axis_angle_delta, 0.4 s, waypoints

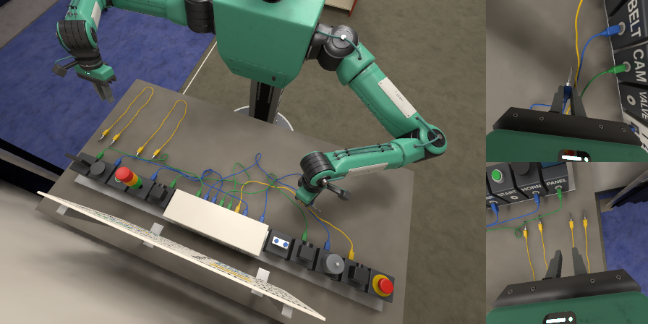R 471 -444 191, 25 1 -97, 0 -100 -1, 21. L 523 345 73, 11 23 -97, 91 -41 1, 14. Base. Camera 784 187 819, -38 -13 -91, -37 93 2

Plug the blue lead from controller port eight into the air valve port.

right position: 0.0 0.0 0.0
left position: 1.5 -2.1 3.5; rotation: 0.00 0.00 -1.00 22.5; gripper: 0.0
base: 0.0 0.0 0.0
